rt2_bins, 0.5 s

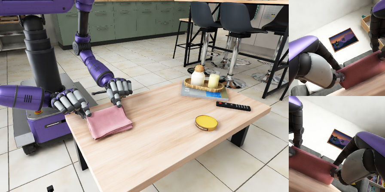R 664 81 67, 91 24 -35, 36 0 93, 0, tips 28 71 215, 28 101 219, 12 78 109, -18 75 98, -39 73 89. L 661 255 67, 90 -25 -34, -36 0 -93, 0, tips 28 -66 218, 29 -96 221, 11 -79 110, -18 -75 98, -39 -73 89. Camera 1441 -99 584, -73 49 -48, 55 83 0

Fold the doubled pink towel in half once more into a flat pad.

0 151 128 153 129 119 128 255 128 128 128 128 128 128 128 128 128 128 128 128 128 128 128 151 128 153 128 119 128 255 128 128 128 128 128 128 128 128 128 128 128 128 128 128 128
